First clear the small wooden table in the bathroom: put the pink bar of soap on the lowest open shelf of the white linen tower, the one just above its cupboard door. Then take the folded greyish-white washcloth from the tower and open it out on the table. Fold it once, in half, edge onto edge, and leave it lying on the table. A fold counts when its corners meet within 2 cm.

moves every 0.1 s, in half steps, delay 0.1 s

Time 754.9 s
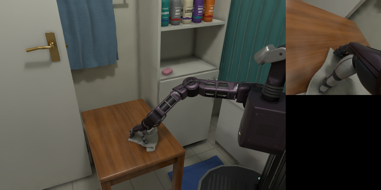C529 R494696472502600498415503553080t512491603i518588604m503590605r490590602l477586587e566626495

R499490498t501513501i500484502m501487500r500488500l500489505
R497468499t500512501m501488500l500490505
R488460508499494498500t500512500i499487500m500489500r500489500l500490504
R471470519499486498500t499510499i499492499m500488500r500489500l500492501
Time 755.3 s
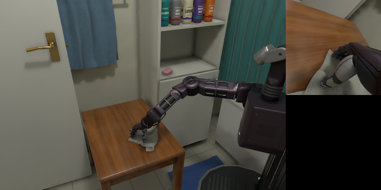C529 R493691472503600498414503552059t513503605i518573606m504577605r490578602l477575592e566623496

R460488529499482498500t500501500i500501500m500498500r500493500l500497500
R460496527499484498500t500508500i500496500m500496500r500492500l500496499
R471498519499488498500t500501500i500499500m500499500r500494500
Rt500506500i500496500m500497500l499498498
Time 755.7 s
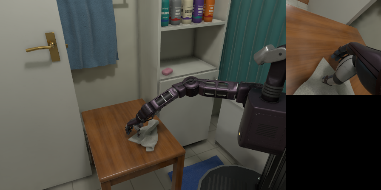C529 R487690477505600498410505543049t513509605i518570606m504572606r490569602l478568593e566624495

Rt500502500i500497500m500495500r500499500l499501499
Rt500504500i500498500m500499500r500501500
Rt500501500i500499500m500497500
Rt500499500
Rt500499500
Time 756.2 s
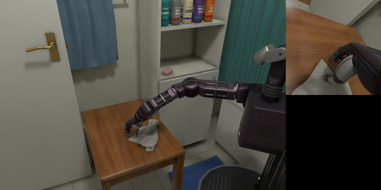C529 R486690478505600497409506541041t513513605i518567605m504568606r490567602l477568591e566625494

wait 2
R502506499501502502500
R502522499501508502500
R504534498501510502500
R504534498503510501500
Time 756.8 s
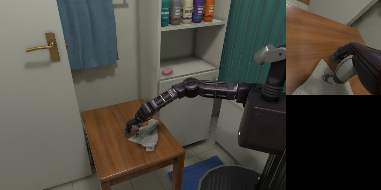C529 R486692478504600497410505543042t513512605i518567606m504566606r490567602l477568591e566626494

R504526498503508501500
R502514499
hold
hold
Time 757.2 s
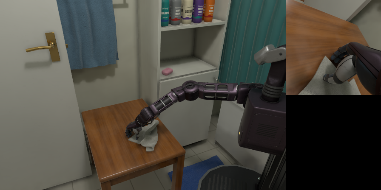C529 R486696478503600498412504548042t512512604i518567605m504566605r490567602l477568591e565629492

R502506499
R502504499m499501500
hold
Rt501500500
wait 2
R500504500t501505500i500495500m500495500r500495500l500494500
hold
Rt500505500i500495500m501495500r500494500l500494500
Rt500505500i500494500m501495500r500494500l500494500
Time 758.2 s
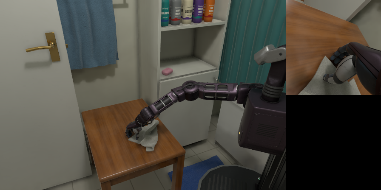C529 R486696478503600498413504548038t512513604i518564606m503563605r490563603l476564591e565629492

R502502499500500500500i500494500m500495500r500494500l500495500
Rt500501500i500494500m500495500r500494500l500494500
R500504500i500494500m500495500r500494500l501495500
Ri500494500m500495500r500494500l501495500
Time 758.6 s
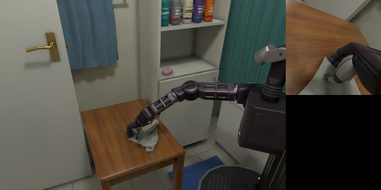C529 R486696478504600498413504548030t512514605i518557606m503557605r490556603l476557592e565629492

Ri500494500m500495500r500494500l500495500
Ri500493500m500495500r500494500l500496500
Ri500493500m500494500r500494499l500495500
Ri500493500m500494500r500494499l500495500
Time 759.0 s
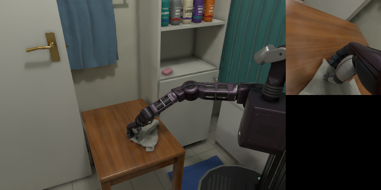C529 R486696478504600498413504548025t512513605i518550606m503551606r490549603l477551592e565629492

Ri500492499m500494500r500494500l500495500
R502502499i500491498m500494500r500495500l500495500
Rm500494500r500495500l500495500
R500504500m500494499l500495500
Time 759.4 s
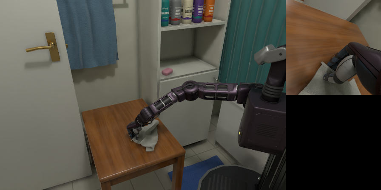C529 R486696478504600498413504548017t512513604i518542606m503544606r489542602l476545592e565629492

Rt501510499i499497499m500498499
Rt501515498i499496498m500498498
R502502499t501519497i499494497m500498498
Rt501515497m500497499
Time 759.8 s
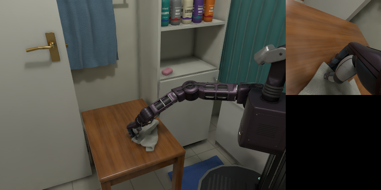C529 R486696478504600498413504548007t513519604i517537604m503539605r489538602l476540592e565629492

R500502500
hold
hold
R508472499502498504500t501512497
R518444496503494507500
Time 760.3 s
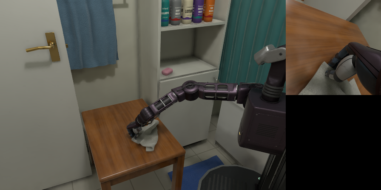C529 R486696478504600498413504548003t513522604i517537604m503538604r489538602l476540592e565629492

R531424495503490507500t501512497
R541422493502486504500
R551426492500482500500m501497499
R562434492500480500500
